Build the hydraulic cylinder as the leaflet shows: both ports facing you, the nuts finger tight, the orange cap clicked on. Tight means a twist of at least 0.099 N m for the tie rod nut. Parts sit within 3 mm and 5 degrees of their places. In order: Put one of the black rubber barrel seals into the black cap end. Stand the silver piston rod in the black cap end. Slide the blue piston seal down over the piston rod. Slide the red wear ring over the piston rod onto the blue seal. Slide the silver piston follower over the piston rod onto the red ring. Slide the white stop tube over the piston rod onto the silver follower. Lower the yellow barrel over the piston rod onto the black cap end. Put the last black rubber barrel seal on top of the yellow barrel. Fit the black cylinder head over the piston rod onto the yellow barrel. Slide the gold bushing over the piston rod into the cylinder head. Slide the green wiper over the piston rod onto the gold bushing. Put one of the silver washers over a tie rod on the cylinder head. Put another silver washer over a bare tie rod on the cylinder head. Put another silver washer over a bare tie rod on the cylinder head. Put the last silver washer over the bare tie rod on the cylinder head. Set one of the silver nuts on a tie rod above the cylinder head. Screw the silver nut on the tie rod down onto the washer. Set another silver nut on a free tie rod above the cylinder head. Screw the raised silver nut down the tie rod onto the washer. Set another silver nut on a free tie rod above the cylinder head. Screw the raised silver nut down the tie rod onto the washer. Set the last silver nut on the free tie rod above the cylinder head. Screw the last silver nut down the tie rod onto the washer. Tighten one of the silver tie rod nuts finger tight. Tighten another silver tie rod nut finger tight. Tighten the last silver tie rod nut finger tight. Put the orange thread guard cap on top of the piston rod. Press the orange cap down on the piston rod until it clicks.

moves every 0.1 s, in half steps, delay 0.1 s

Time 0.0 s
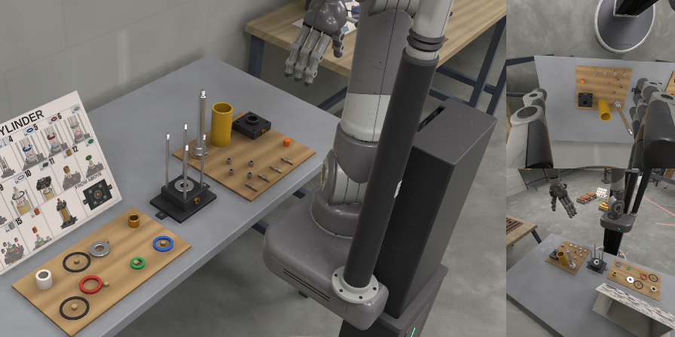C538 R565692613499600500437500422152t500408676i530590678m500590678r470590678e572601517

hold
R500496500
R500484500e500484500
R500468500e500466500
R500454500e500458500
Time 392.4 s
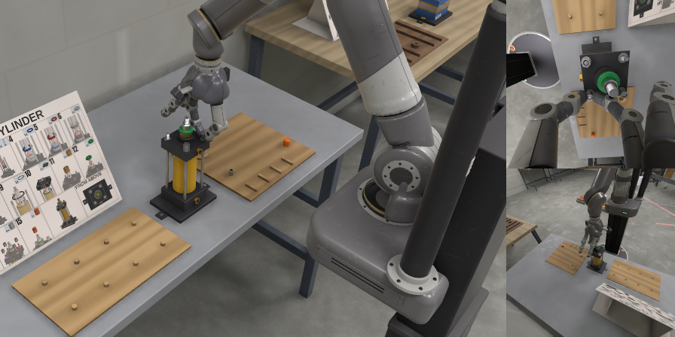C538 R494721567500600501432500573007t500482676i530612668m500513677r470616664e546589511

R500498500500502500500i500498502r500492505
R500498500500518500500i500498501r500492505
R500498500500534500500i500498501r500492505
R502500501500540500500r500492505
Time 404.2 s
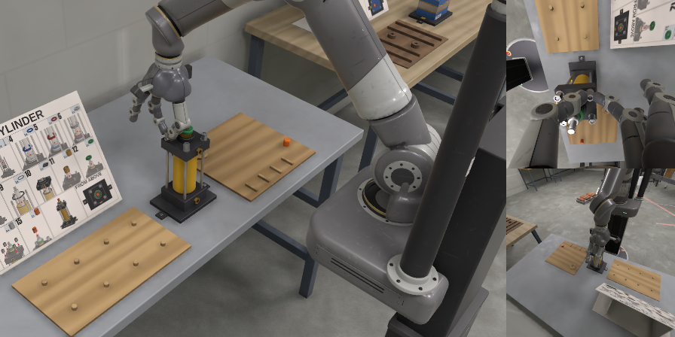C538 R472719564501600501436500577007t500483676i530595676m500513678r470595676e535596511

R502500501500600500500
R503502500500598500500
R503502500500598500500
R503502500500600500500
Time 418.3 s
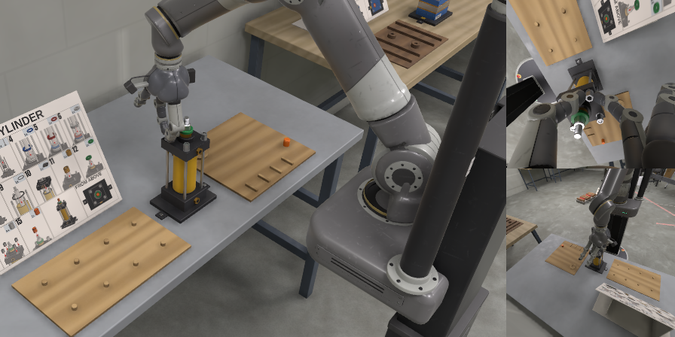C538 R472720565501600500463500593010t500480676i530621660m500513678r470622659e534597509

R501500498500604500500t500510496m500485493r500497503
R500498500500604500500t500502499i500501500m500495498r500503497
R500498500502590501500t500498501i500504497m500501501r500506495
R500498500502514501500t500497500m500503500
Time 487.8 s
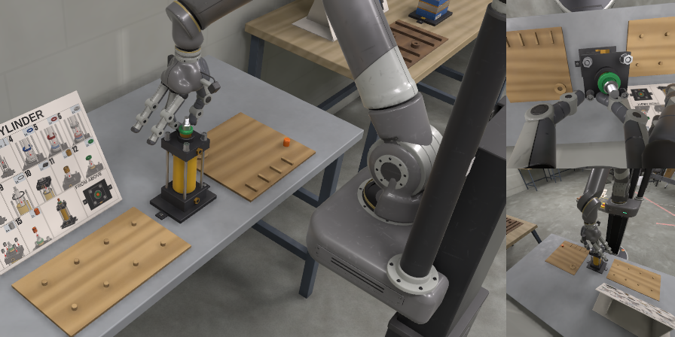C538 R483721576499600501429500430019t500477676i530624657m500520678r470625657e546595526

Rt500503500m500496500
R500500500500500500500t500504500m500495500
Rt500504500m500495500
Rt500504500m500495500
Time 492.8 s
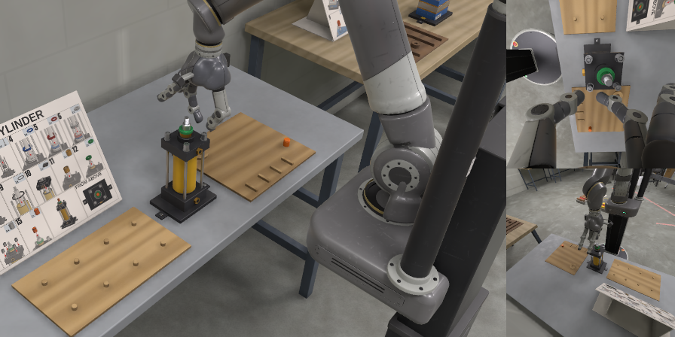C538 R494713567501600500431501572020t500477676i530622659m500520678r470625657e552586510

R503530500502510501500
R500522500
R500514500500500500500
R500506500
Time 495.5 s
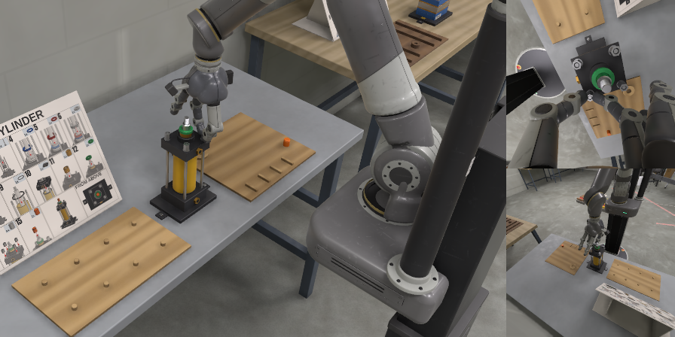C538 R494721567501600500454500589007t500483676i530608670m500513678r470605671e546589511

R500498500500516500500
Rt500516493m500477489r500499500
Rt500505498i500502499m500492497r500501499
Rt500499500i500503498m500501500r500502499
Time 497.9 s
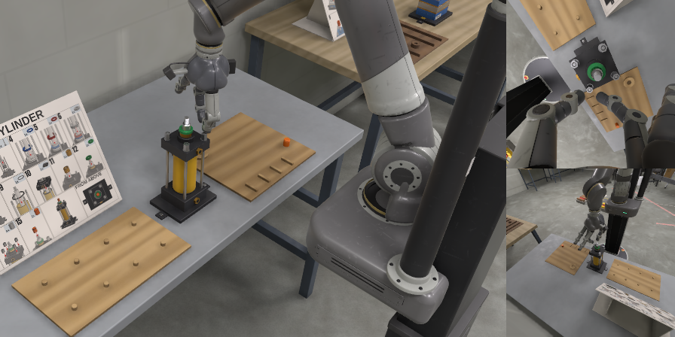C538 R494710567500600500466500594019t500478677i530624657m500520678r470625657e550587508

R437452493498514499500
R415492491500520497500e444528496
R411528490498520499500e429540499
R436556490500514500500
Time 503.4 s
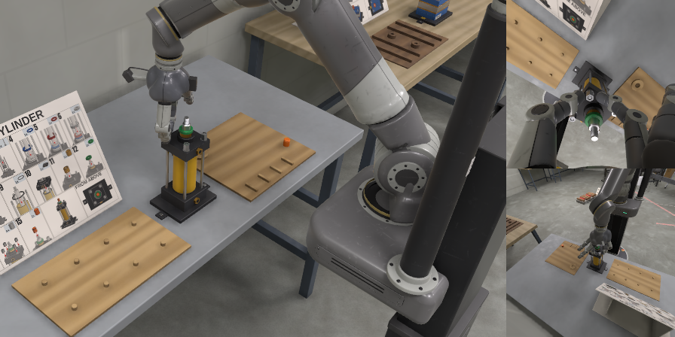C538 R472720565501600500507500600019t500477676i530625657m500520678r470625657e532598507

hold
Rt500504500m500496500
Rt500505500m500495500
Rt500505500m500495500
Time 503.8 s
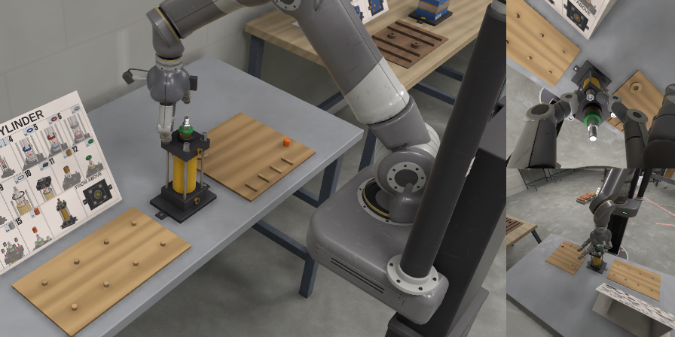C538 R472721565501600500504500600018t500478676i530625657m500520678r470625657e532597507

Rt500505500m500495500
Rt500499500m500495500
Rt500504499i500499501m500495498
Rt500511495i500495504m500483492r500497503
R500500500t500520491i500493506m500473486r500493506
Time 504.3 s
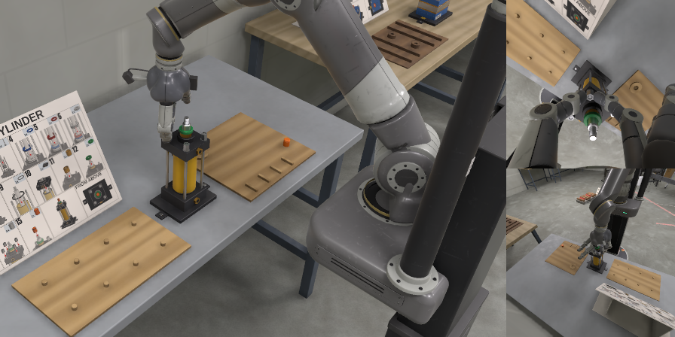C538 R472720565501600500504500600010t500481676i530625657m500514679r470625657e532597507

Rt500521490i500493506m500471484r500492506
Ri500492506m500471485r500492506
R500498500500502500500i500492506r500492506
R500498500500514500500i500492506r500492505
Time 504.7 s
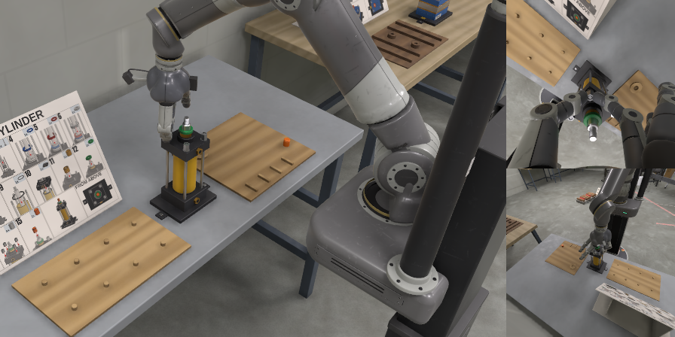C538 R472721565501600500504500600006t500483675i530616664m500513677r470616664e532598507

R500498500500528500500i500492505r500492505
R500498500500532500500i500492505r500492505
R500498500500532500500r500492505
R502498501499532502500i500494503r500492505
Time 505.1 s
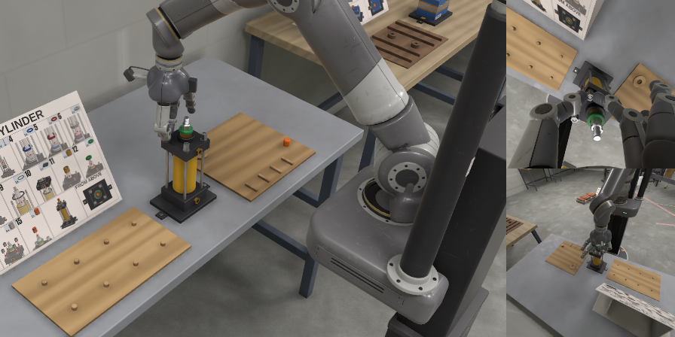C538 R472721565501600500521500598006t500483675i530606671m500513677r470607670e531598505

R502498501500528500500r500493504
R500498500500516500500i500496502
R500498500500506500500t500515493i500498501m500477489r500499500
Rt500503499i500501500m500495498r500501499
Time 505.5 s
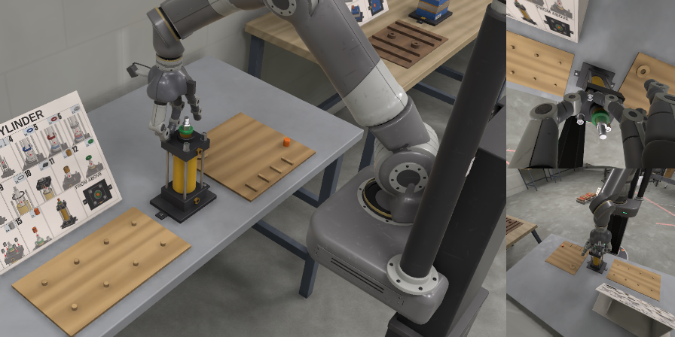C538 R472721565501600500539500592001t500485674i530600674m500510676r470598675e530598504

Rt500495502i500503498m500506501r500504498
Rt500488504i500507496m500512503r500508496
Rt500489503i500507496r500508496
Ri500508495r500508495
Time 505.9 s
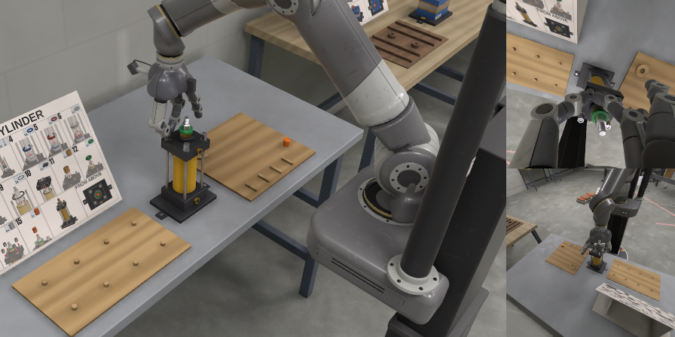C538 R472719565501600500540500592006t500484674i530603673m500514677r470602673e531598504

Ri500512492r500512491
Ri500513490r500513490
R500500500i500511491m500501500r500513491
Ri500508494r500508494
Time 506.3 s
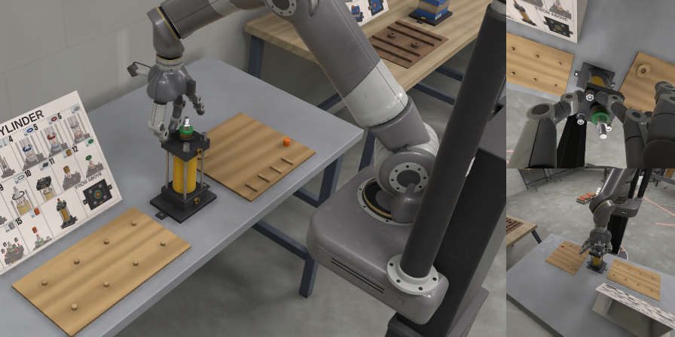C538 R472720565501600500540500592017t500478675i530616664m500519678r470615664e530598504

Ri500505496r500505496
hold
Ri500501499r500502498
R500500500500496500500
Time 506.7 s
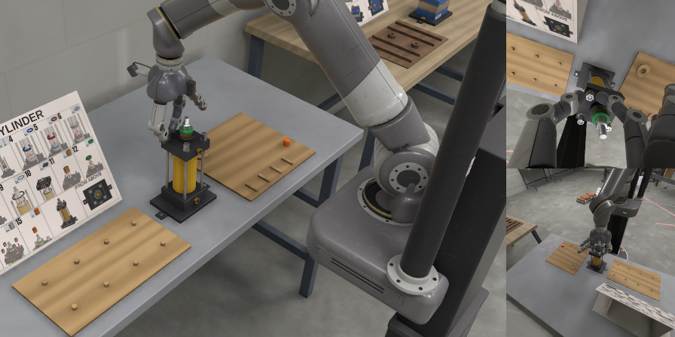C538 R472721565501600500540500592018t500478675i530624658m500520678r470623658e530598504

R500500500500478500500
R500498500500464500500
R500498503500474500500
hold
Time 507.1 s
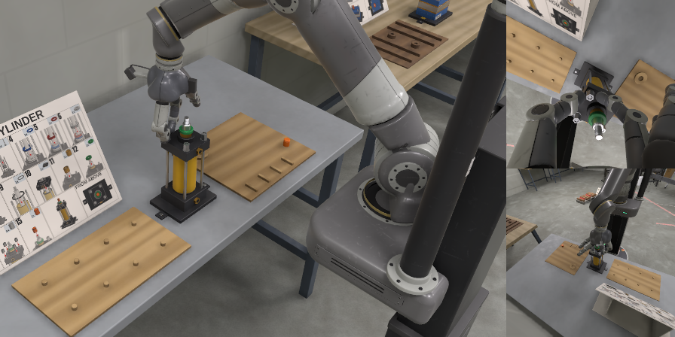C538 R472720565501600500523500597018t500478675i530624657m500520678r470624657e531598505

hold
Rt500503500m500496500
Rt500504500m500495500
hold
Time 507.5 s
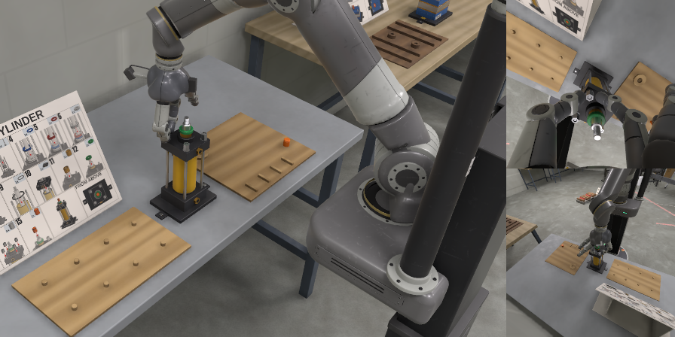C538 R472720565501600500521500598015t500479675i530624657m500518678r470624657e531598506

Rt500504500m500495500
Rt500504500m500495500
Rt500499500m500499500
Rt500507497i500497502m500489495r500498502
Rt500515494i500493506m500478489r500494505
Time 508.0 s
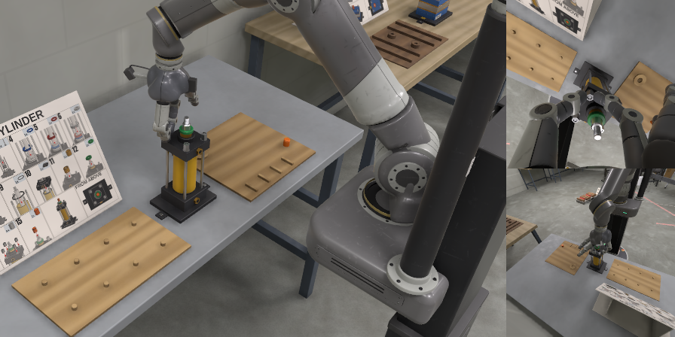C538 R472720565501600500522500598009t500481676i530624657m500514679r470624657e531598506

Rt500521491i500492506m500470484r500493506
Rt500520491i500492506r500492506
R500500500500502500500t500520491i500492506r500492506
R500500500500514500500i500492505r500492506
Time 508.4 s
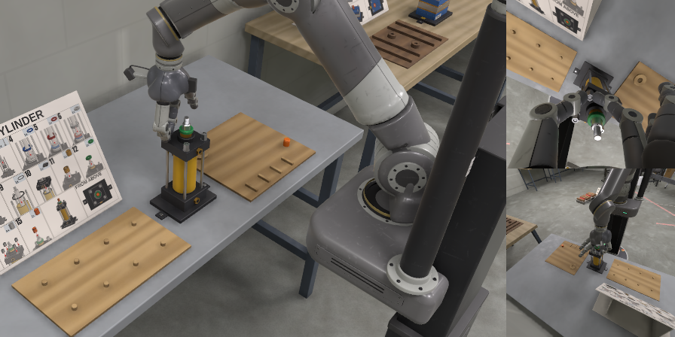C538 R472720565501600500522500598006t500483675i530616663m500513677r470618663e531598506

R502500501500526500500i500492505r500492505
R502500501500532500500i500492505r500492505
R502500501500534500500i500492505r500492505
R500500500500532500500i500492504m500473486r500492505
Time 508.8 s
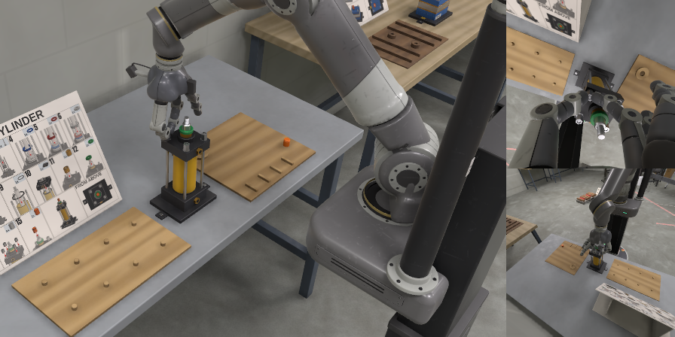C538 R472721565501600500538500593003t500484675i530607670m500511677r470607669e530598504

R501500498500526500500i500492504r500492504
R500502500500516500500i500493503m500473486r500494503
Ri500496502m500474486
Rt500506498i500506498m500484492r500506497
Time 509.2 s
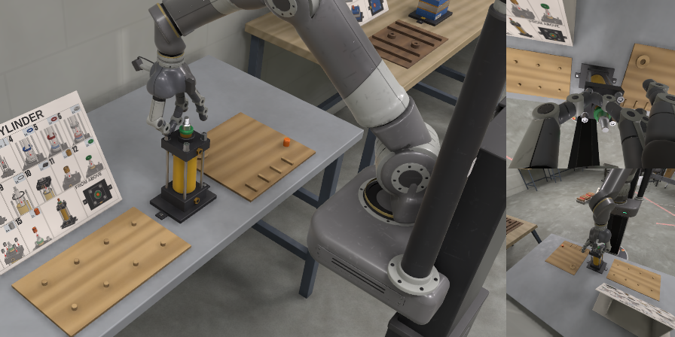C538 R473719565500600500555500584000t500490672i530597675m500507675r470598675e530598503

R498514496t500496502i500519489m500501500r500517490
Rt500488504i500522487m500511503r500521486
Rt500487504i500518488m500513504r500519487
Rt500488504i500512490m500510503r500513490
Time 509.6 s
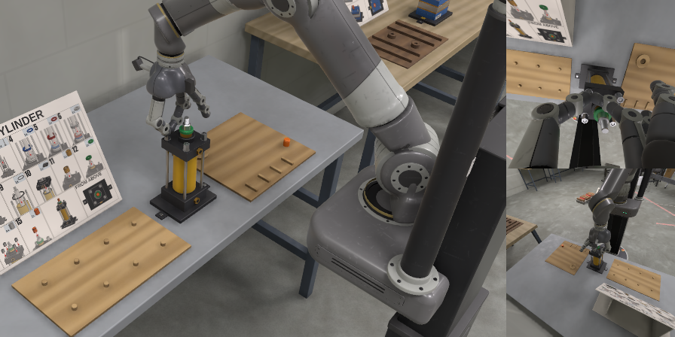C538 R473719566500600499555500583000t500488673i530612667m500511676r470612667e530598503

Rt500495501m500505501
hold
hold
hold
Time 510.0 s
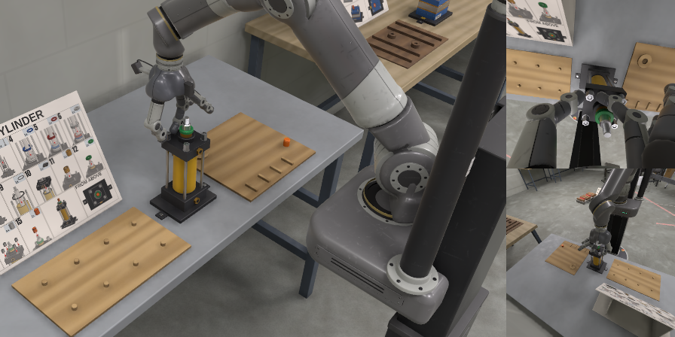C538 R473721565501600499555500583020t500477676i530624657m500520678r470625657e529599503

hold
hold
R500500500500464500500
R500500500500428500500
R499500502500418500500
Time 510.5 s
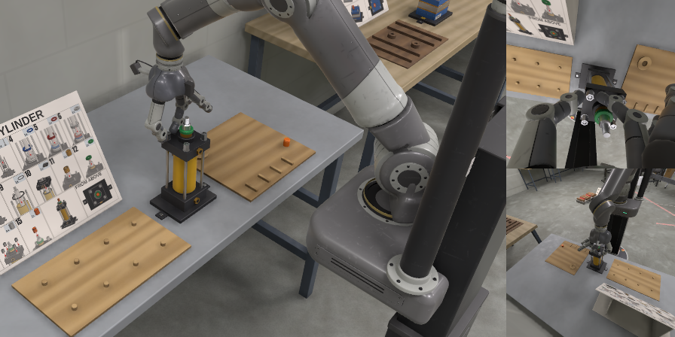C538 R472721565501600499545500589020t500477676i530624657m500521678r470625657e530599504

R500500500500418500500
R500500500500418500500
R500498500500418500500
R500498500500418500500
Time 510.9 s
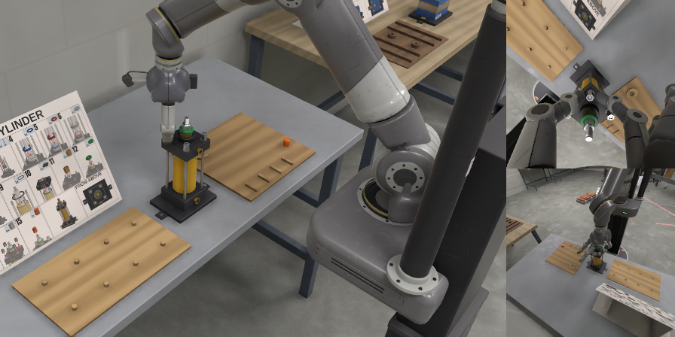C538 R472721565501600500482500598020t500477676i530624657m500521678r470625657e534597509

R498500499500424500500
R498502499500454500500
R500500500
hold
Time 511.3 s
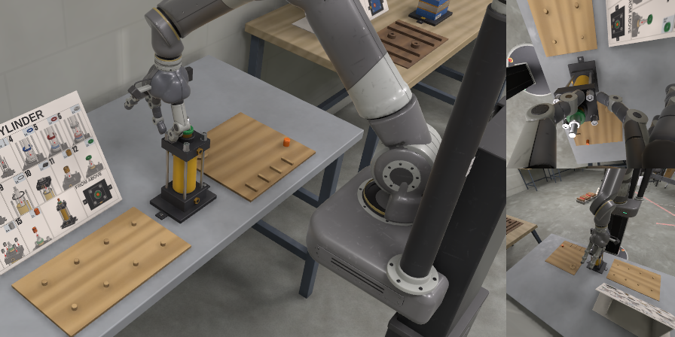C538 R472720565501600501435500576020t500477676i530624657m500521678r470625657e536596513

Rt500504500m500495500
R500500500498500499500t500505500
Rt500505500m500495500
R500500500500500500500t500505500m500494500
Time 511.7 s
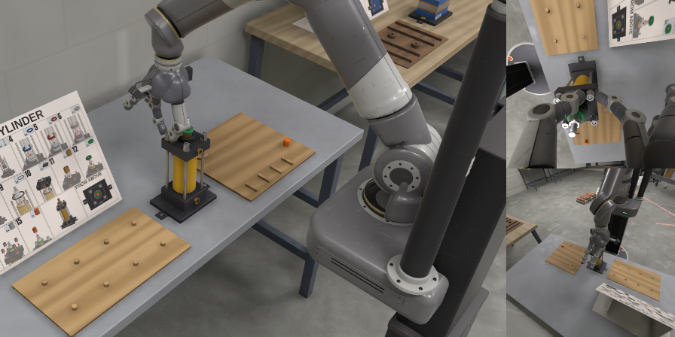C538 R472720564501600501434500576014t500480676i530624657m500518678r470625657e536596513

Rt500499500m500495500
Rt500499500m500494500
Rt500504499m500494498
Rt500513495i500497503m500483492r500496503
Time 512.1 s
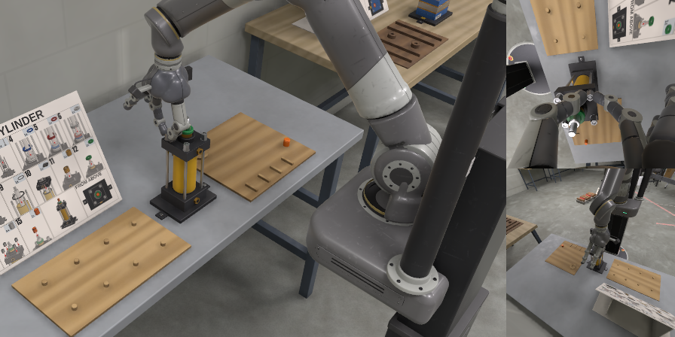C538 R472720564501600501434500576008t500481676i530624657m500513679r470625657e536596513

R500502500500502500500t500520491i500494505m500473485r500493506
R500502500500514500500t500520491i500493506m500470483r500493506
R502504501500528500500i500492506r500492506
R503512497498532499500t500512495i500492506m500476487r500492506
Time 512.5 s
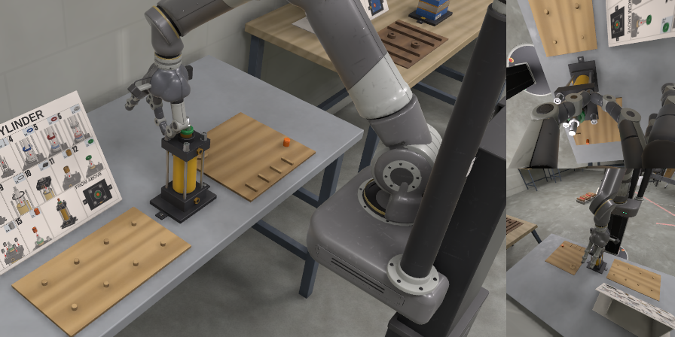C538 R472719565501600501438500578000t500491672i530619661m500507676r470619662e536596513

R503514497498532499500i500492505r500492506
R503516497500532500500i500492505m500475486r500492505
R503514497500528500500t500513494i500492505r500492505
R503514497500518500500i500492505m500474486r500494504
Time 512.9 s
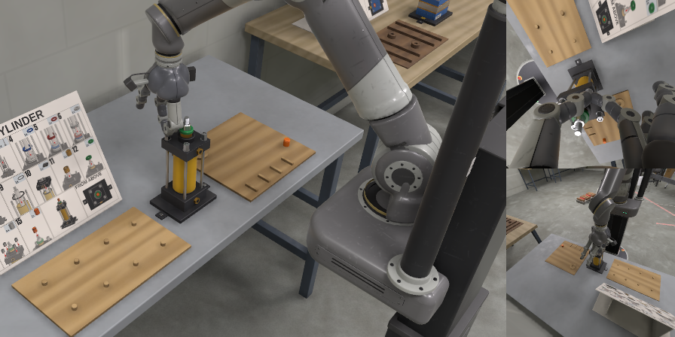C538 R472719565500600500459500591000t500491672i530610668m500508676r470609669e536596511

Rt500512495i500493504r500495503e491506492
Rt500506497i500502499m500482491r500502499
Rt500495501i500514491m500498498r500512492
Rt500488503i500519487m500510501r500518487
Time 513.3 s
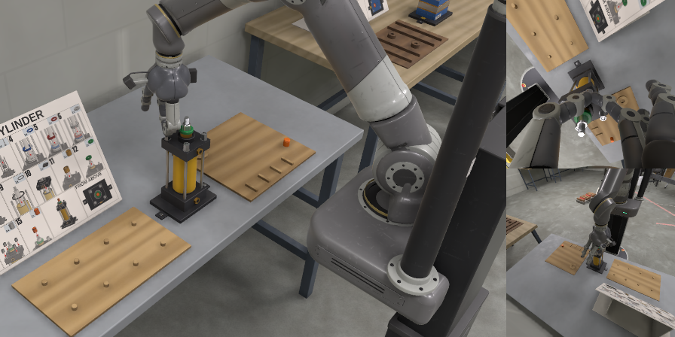C538 R472719565500600501466499594000t500491672i530603672m500508676r470603673e535596509

Rt500486504i500517487m500513503r500516488
Ri500510493r500510491
Ri500505496m500505502r500505495
Rt500498501m500501500
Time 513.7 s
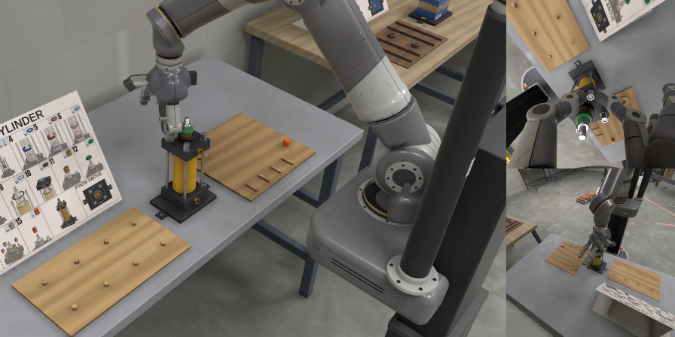C538 R472720564501600500466500594017t500479675i530623658m500519678r470622659e534597510

hold
hold
Rt500501500
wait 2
R500482500
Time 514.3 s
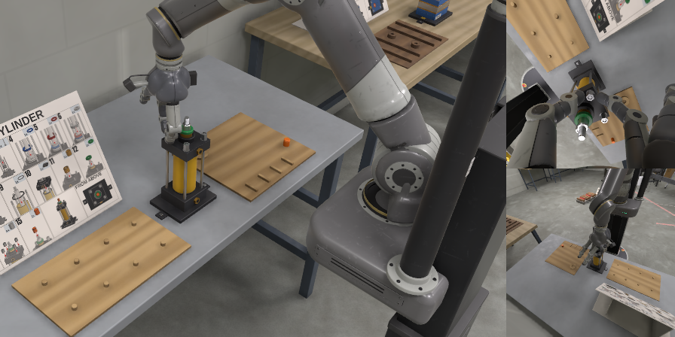C538 R472720565501600500466500594020t500477676i530625657m500520678r470624657e534597510

R500462500t500499500
R501438498
R502420501498498499500m500501500
R510412510498494499500
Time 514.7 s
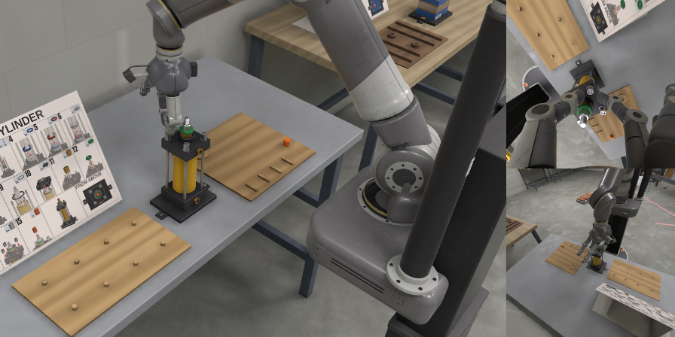C538 R472712565500600500466500594020t500477676i530625657m500520678r470624657e538594508

R522420520501488498500t500499500m500502500
R541458535501478498500
R556502548498468499500t500499500
R561532555498464499500m500501500
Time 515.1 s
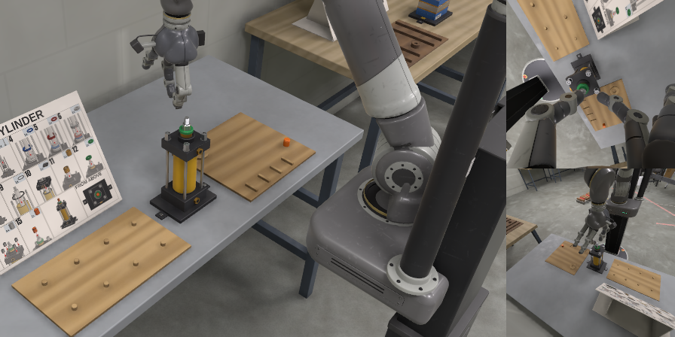C538 R477697569501600501457499590022t500476676i530625657m500522678r470624657e546589508

R563542556500464500500t500499500m500501500
R564548554502466501500
R565552553502466501500t500498500m500501500
R565552553500466500500
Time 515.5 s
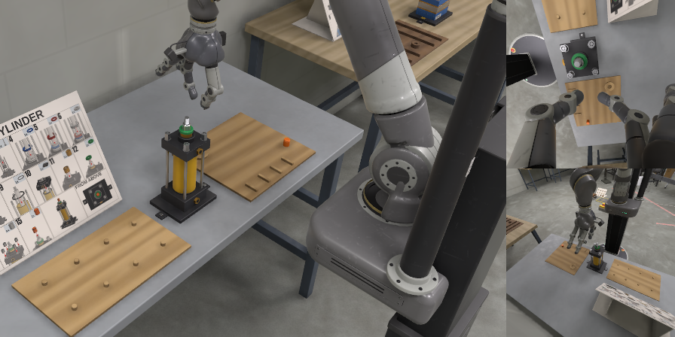C538 R491705581500600501433499575024t500475676i530625657m500523678r470624657e549589515

R564552552500466500500m500501500
R564550552502466501500
R561548552502464501500t500499500m500501500
R561550552502466501500
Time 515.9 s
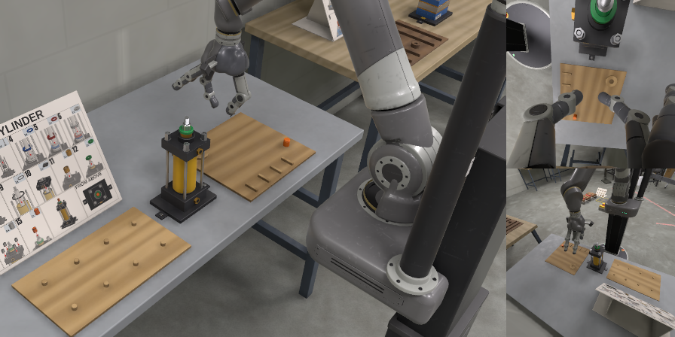C538 R506717593499600501416499554026t500474676i530625657m500524678r470624657e551592525

R563550553502466501500m500501500
R564550554502466501500m500501500
R561548555502466501500t500499500m500501500
R563550553500464500500m500501500
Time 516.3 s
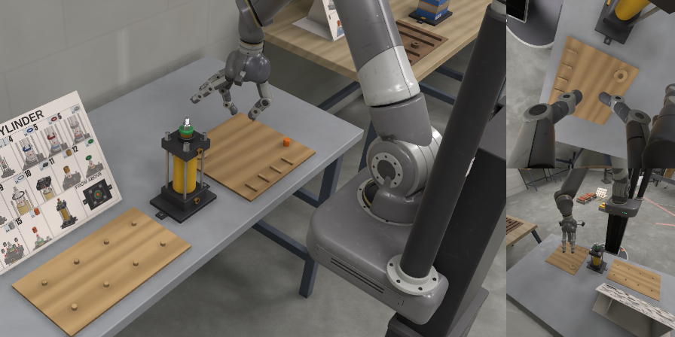C538 R520728605499600501404498529028t500473676i530625657m500525678r470624657e554596536

R563552553500466500500t500498500m500501500
R563550553502466501500m500501500
R563550553502466501500m500501500
R563550556502466501500
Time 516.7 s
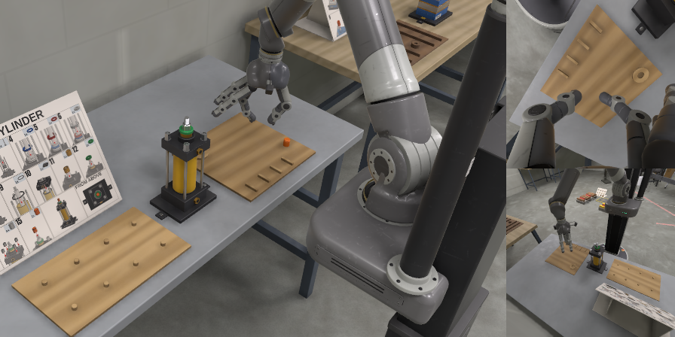C538 R534740617498600500400498501031t500472676i530625657m500526678r470624657e560603549

R563552553502466501500m500501500
R559554551502466501500e531544551
R553554546502470501500
R537546530502480501500
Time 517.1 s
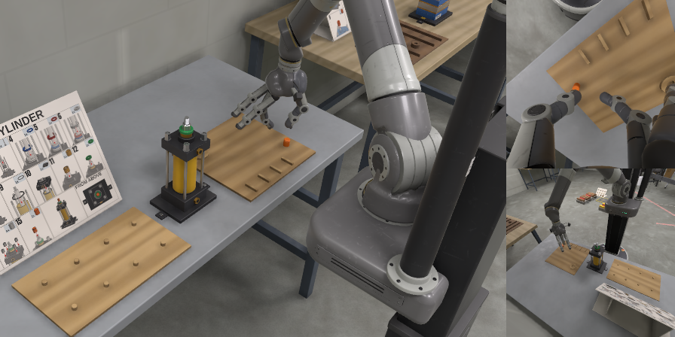C538 R548752629497600500403497474032t500471676i530625657m500527678r470624657e567613562

R520534516502490501500
R508518506
R502506501
hold
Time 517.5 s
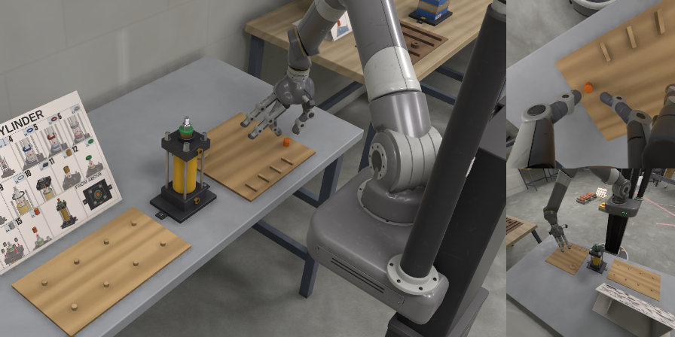C538 R554760634497600499407497464032t500471676i530625657m500527678r470624657e571619568

R501500498
hold
R500500500
R500500500500498500500
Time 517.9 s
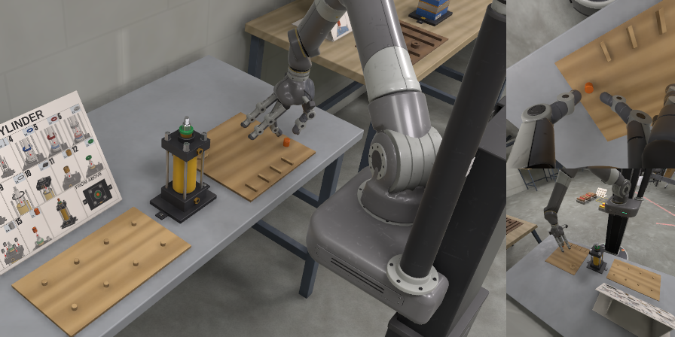C538 R554760634497600500407497465032t500471676i530625657m500527678r470624657e571619568

hold
hold
R501512498
R503524500
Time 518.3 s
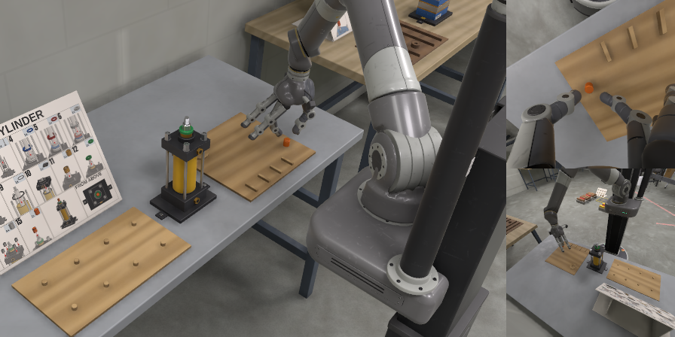C538 R554760634497600500407497464032t500471676i530625657m500527678r470624657e571619568

R503530500
R501528498
R501522498
R500514500
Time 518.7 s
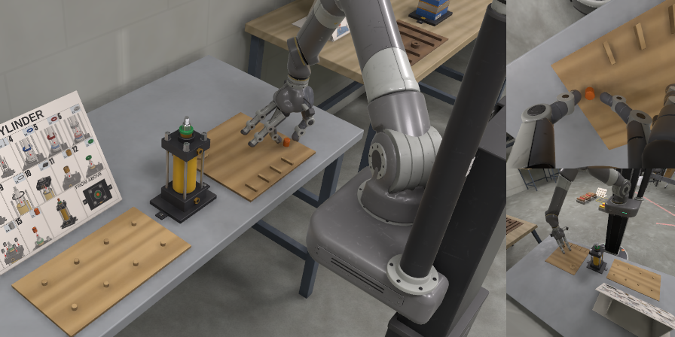C538 R554767633497600500407497464032t500471676i530625657m500527678r470624657e571623570

R500506500
hold
hold
Rt500505500m500495500
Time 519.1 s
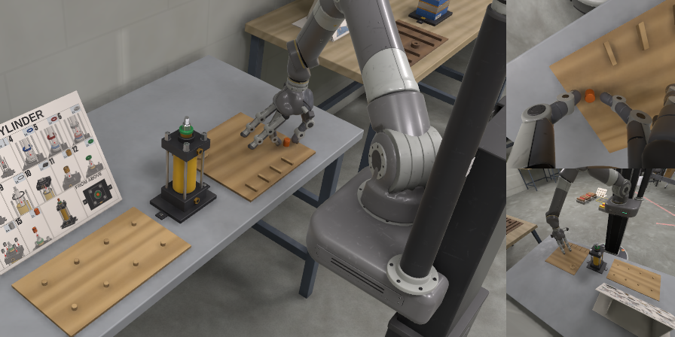C538 R554768633497600500407497464032t500471676i530625657m500527678r470624657e571624571

Rt500506500m500494500
Rt500506500m500494500
Rt500506500m500494500
Rt500506500m500494500
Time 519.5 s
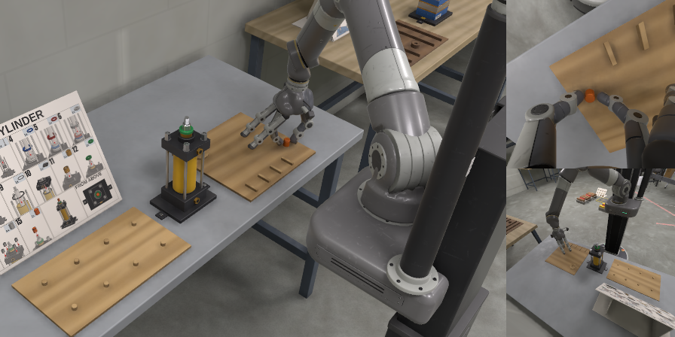C538 R554768633497600500407497464021t500477676i530625657m500521678r470624657e571624571

Rt500506500m500494500
Rt500502499m500498499
Rt500508497i500497503m500487495r500498502
Rt500514493i500493506m500477489r500496504
